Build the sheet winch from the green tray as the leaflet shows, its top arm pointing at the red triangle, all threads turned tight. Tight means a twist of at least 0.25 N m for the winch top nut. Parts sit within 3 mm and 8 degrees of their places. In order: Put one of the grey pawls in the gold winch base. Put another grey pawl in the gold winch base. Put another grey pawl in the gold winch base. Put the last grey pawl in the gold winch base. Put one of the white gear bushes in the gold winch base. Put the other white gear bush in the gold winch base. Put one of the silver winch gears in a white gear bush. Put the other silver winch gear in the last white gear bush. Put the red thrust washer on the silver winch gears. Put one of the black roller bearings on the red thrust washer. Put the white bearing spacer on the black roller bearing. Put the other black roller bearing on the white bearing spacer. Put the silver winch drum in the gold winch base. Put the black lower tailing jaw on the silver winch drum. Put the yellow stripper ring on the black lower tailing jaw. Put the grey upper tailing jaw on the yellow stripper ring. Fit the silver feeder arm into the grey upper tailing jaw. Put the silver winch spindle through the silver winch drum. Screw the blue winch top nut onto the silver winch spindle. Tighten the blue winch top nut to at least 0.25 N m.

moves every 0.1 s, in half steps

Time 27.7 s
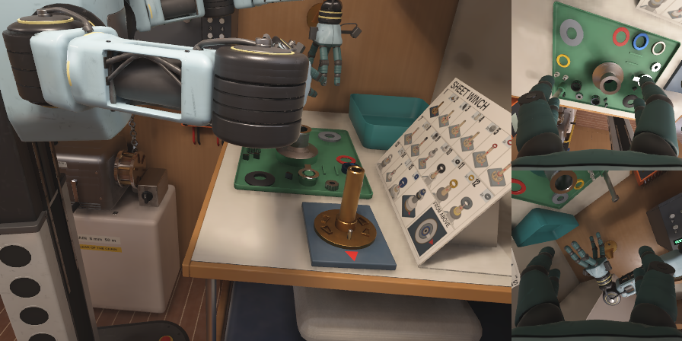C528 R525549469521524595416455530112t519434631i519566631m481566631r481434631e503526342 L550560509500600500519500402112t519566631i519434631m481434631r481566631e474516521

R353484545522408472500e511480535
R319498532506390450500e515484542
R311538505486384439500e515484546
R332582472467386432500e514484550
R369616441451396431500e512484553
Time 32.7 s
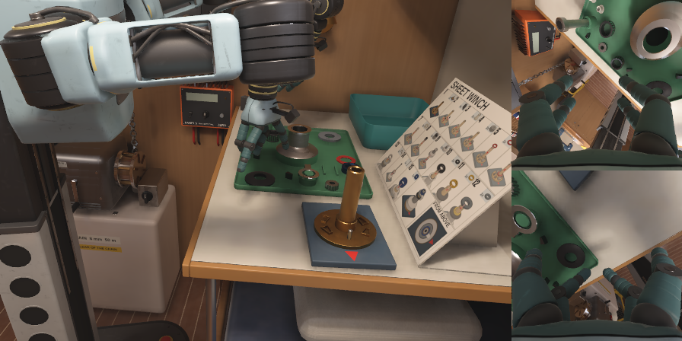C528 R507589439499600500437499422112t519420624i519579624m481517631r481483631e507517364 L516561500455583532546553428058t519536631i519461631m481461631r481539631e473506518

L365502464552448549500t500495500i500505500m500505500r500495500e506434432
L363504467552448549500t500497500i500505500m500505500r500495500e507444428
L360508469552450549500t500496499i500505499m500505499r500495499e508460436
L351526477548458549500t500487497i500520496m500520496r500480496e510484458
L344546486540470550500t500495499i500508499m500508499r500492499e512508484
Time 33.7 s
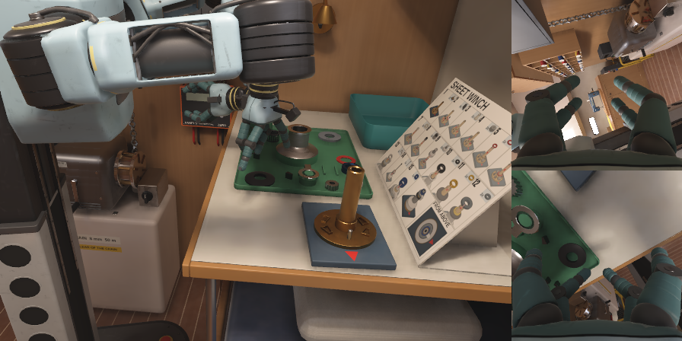C528 R508588440500600500437500422112t519420624i519579624m481517631r481483631e507517365 L459583500417523551505594466046t519531631i519469631m481469631r481531631e478507510

R552514549492500489500 L381634553470554543500e513646530
R573532568487500482500 L383636555470554543500
R585546580484500476500 L383638555472554543500e483672523
R588556583482500474500 L386640550472554543500e464680518
R581562578482500474500 L393646541472552541500e447680508
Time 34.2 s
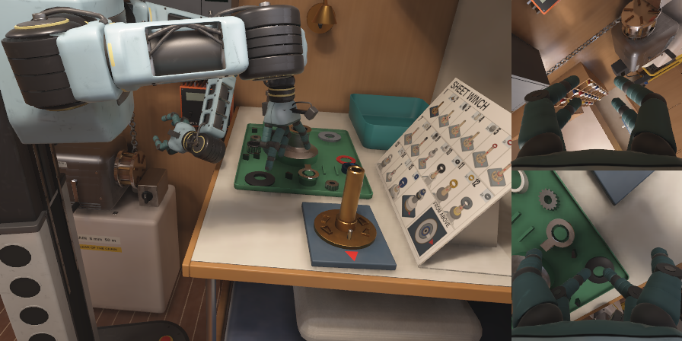C528 R524596453511599489437499422112t519420624i519580624m481517631r481483631e506521383 L437611511436511576461580455046t519531631i519469631m481469631r481531631e478540515

R564560563486498478500 L409654524467548534500e444660489
R545550542491498483500 L428662507457544523500e445634472
R526536522 L457664482445536509500e457596468
R511524508 L484662462433528498500e455572487
R504514501501500496500 L506660448424522492500e445558513
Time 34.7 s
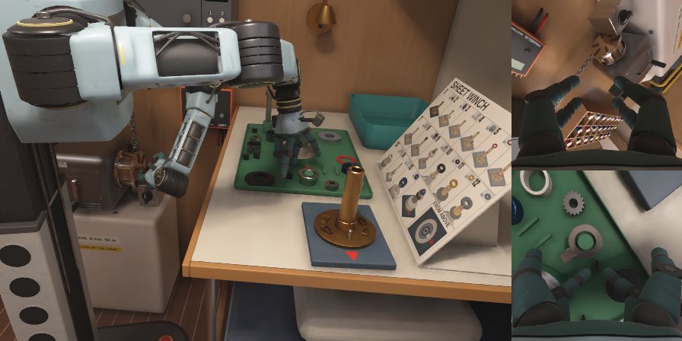C528 R532605461519597484437500422112t519420624i519580624m481517631r481483631e501528399 L427644511455532584439558446046t519531631i519469631m481469631r481531631e467567510

R500506500 L517656443421518488500e432554533
L525652441419518486500e421550541
L529652441419518486500e425542536
L530650443419520488500e441532521
L532652442419520488500
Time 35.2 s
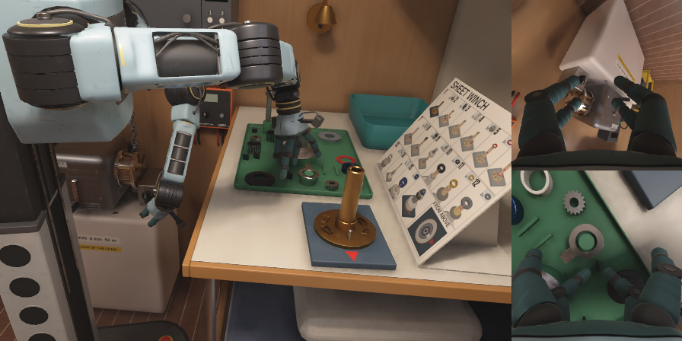C528 R532605461520597484437501422112t519420624i519580624m481517631r481483631e501529399 L432677499468574559434527430046t519531631i519469631m481469631r481531631e454577515

L531652440420522490500
L531652440418524491500
L531650440420524492500
L530646443424524492500e448550449
L528630449434520492500e444554426
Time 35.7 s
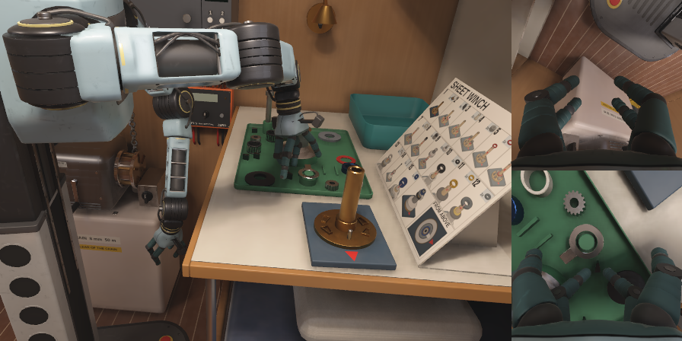C528 R532605461520597484437501422112t519420624i519580624m481517631r481483631e501529399 L437708486476596517424492436046t519531631i519469631m481469631r481531631e446585509

L528610457448516492500e439556396
L529582467464512491500e443548379
L519554479478506491500e449534378
L507528491
hold
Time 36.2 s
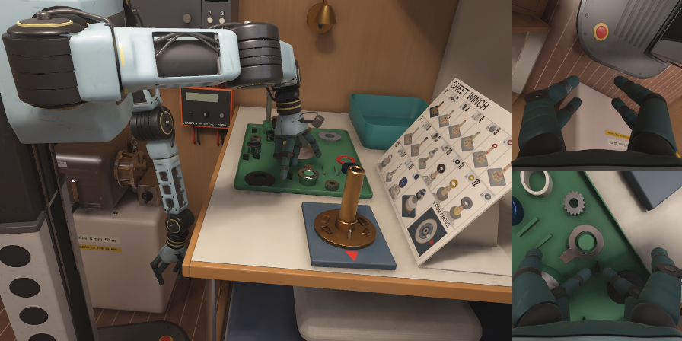C528 R532605461520597484437501422112t519420624i519580624m481517631r481483631e501529399 L441722480480598499419482444046t519531631i519469631m481469631r481531631e435594488

hold
hold
L500500498500500500500
hold
Le500500498
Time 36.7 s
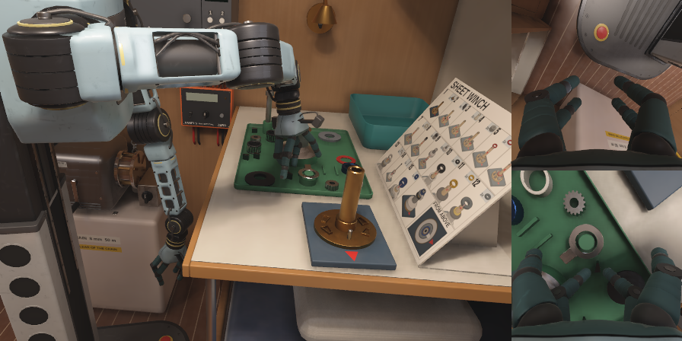C528 R532605461520597484437501422112t519420624i519580624m481517631r481483631e501529399 L441723480480598498419483444046t519531631i519469631m481469631r481531631e434594485

hold
hold
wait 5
L500498498
hold
hold
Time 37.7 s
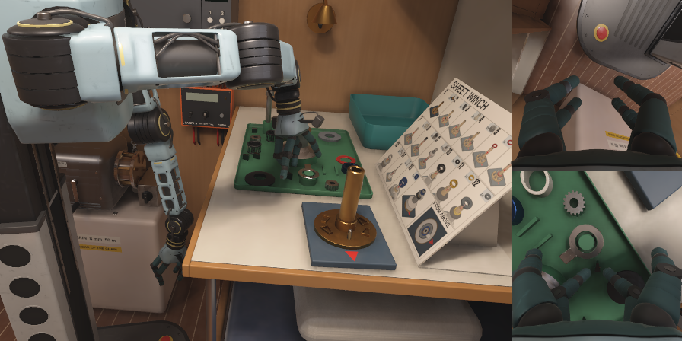C528 R532605461520597484437501422112t519420624i519580624m481517631r481483631e501529399 L441723480480598498419483444046t519531631i519469631m481469631r481531631e434594485

R497506496 L498496498
R497514494498502500500
R497526494
R497532496
R498528498
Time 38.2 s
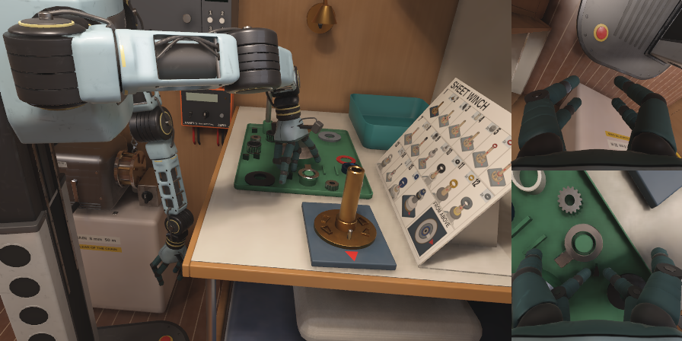C528 R532610460520597483437500423112t519420624i519580624m481517631r481483631e500531400 L441722480480598498419483444046t519531631i519469631m481469631r481531631e435594488

R498520498
R497512496
hold
hold
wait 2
Rm500487496r500499500
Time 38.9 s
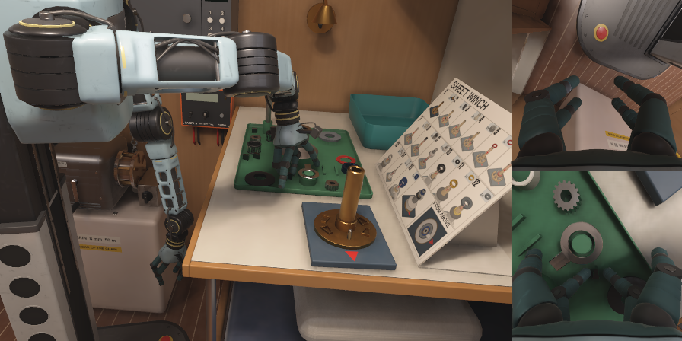C528 R532612460520597483437500423112t519420624i519580624m481517631r481483631e500532400 L441722480480598498419483444046t519531631i519469631m481469631r481531631e435594488

Rr500513496
Rm500488496r500513495
Rm500490496
Rm500488495
Rr500508497
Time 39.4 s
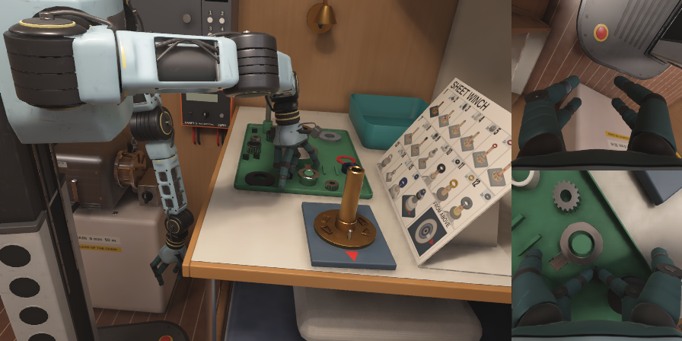C528 R532612460520597483437500423112t519420624i519580624m481508629r481488630e500532400 L441722480480598498419483444046t519531631i519469631m481469631r481531631e435594488

hold
Rm500490495r500510496
hold
hold
R500488498
R501474492
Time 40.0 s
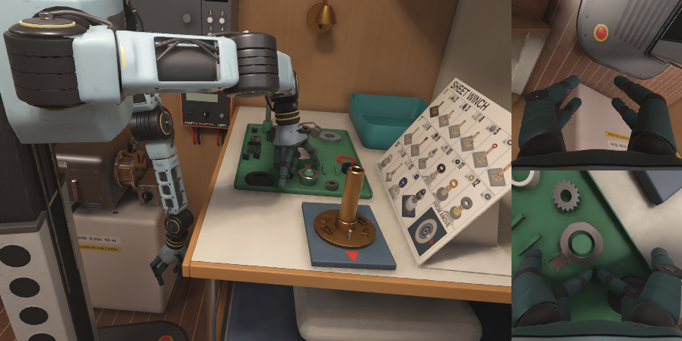C528 R532612460520597483437500423112t519420624i519580624m481507629r481487630e500532400 L441722480480598498419483444046t519531631i519469631m481469631r481531631e435594488

R506452463500508500500
R513436427500516500500
R521438387500528500500
R527450360500536500500
R531474345500540500500
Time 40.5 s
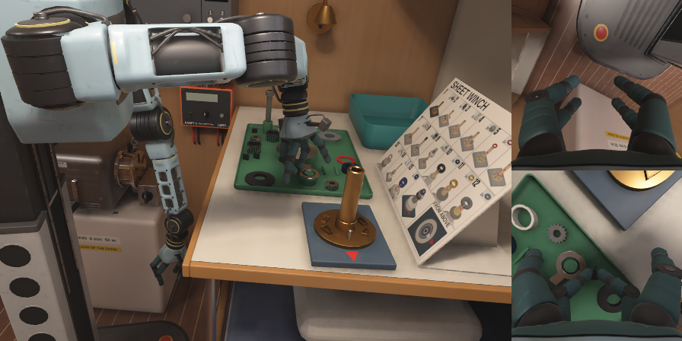C528 R535602446518596481428500431112t519420624i519580624m481507629r481487630e506524386 L441722480480598498419483444046t519531631i519469631m481469631r481531631e435594488

R529498348500540500500
R522526381500532500500
R512546421498522502500
R504546459
R500534484498506500500
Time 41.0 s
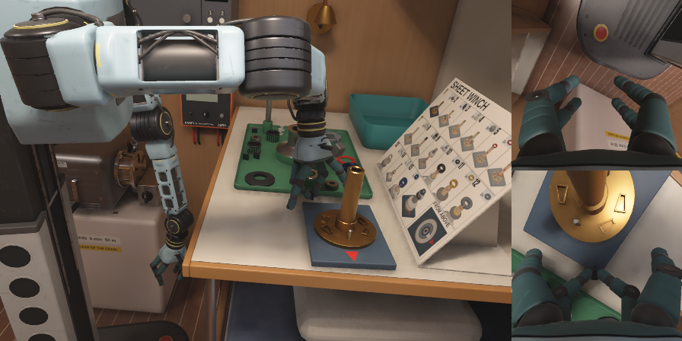C528 R539606424514597478415500447112t519420624i519580624m481507629r481487630e508524369 L441722480480598499419483444046t519531631i519469631m481469631r481531631e435594488

hold
hold
hold
hold
Rm500508501r500492500
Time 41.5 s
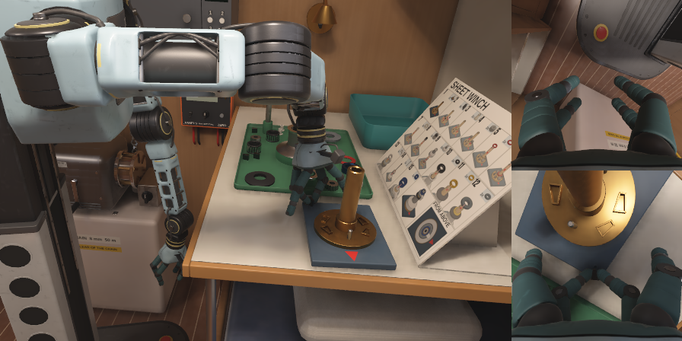C528 R539608423514596478415500448112t519420624i519580624m481507629r481487630e508525369 L441722480480598498419483444046t519531631i519469631m481469631r481531631e435594488

Rm500506499r500493499
Rm500506499r500494498
Rm500508500r500494500
Rm500510502r500497501
Rm500508503r500498502
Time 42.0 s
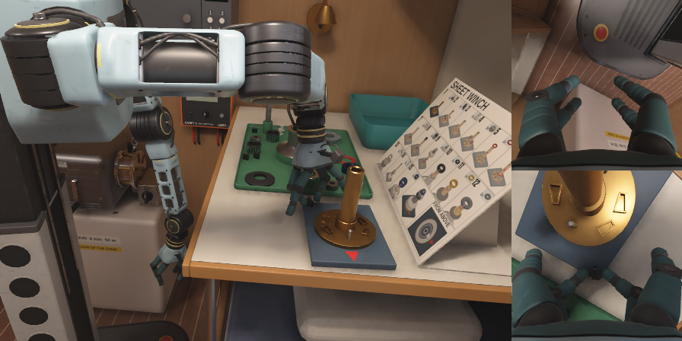C528 R539608423514596478415500448112t519420624i519580624m481518629r481479630e508525369 L441722480480598498419483444046t519531631i519469631m481469631r481531631e435594488

hold
hold
hold
R500488498
R500474498500496500500
R500448500495478497500
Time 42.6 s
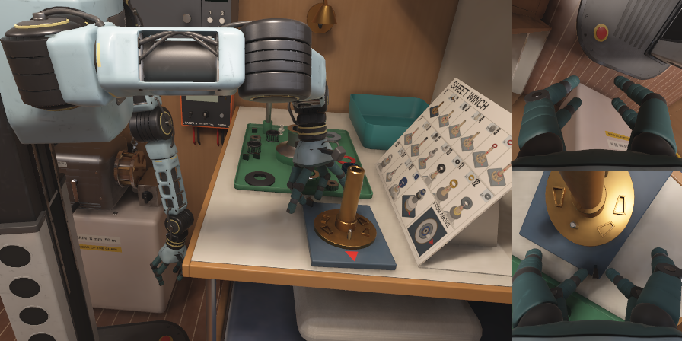C528 R539606423514596478415500447112t519420624i519580624m481521631r481478631e508524369 L441722480480598498419483444046t519531631i519469631m481469631r481531631e435594488

R501428504491458493500
R501420508488438488500
R499422508486424486500
R499428508485416482500
R499434508487414480500e487446472
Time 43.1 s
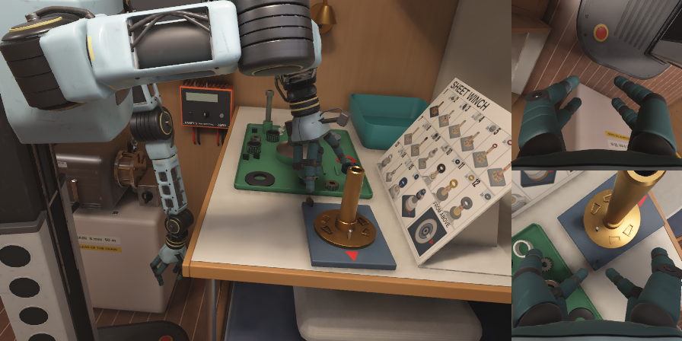C528 R540591425533592481449501414112t519420624i519580624m481521631r481478631e507514366 L441722480480598498419483444046t519531631i519469631m481469631r481531631e435594488

R497438509491414479500e484448462
R495440507493414479500
R493440507497414478500
R493440505498414476500
R493438505502414475500
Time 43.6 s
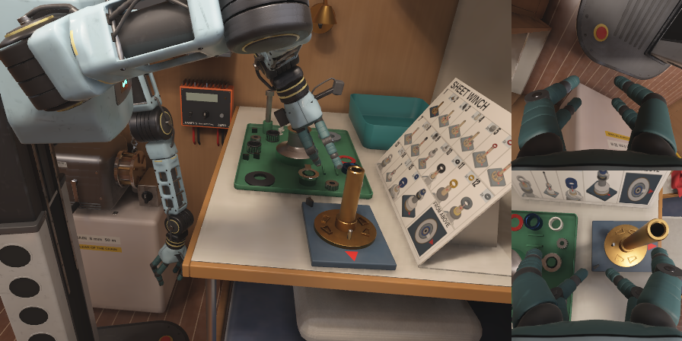C528 R540579427553585504507500400112t519420624i519580624m481521631r481478631e503505355 L441722480480598498419483444046t519531631i519469631m481469631r481531631e435594488

R492448503505416477500
R492494503505424481500
R494550501505434483500e491536443 L500500500
R496602501504456489500
R496630501
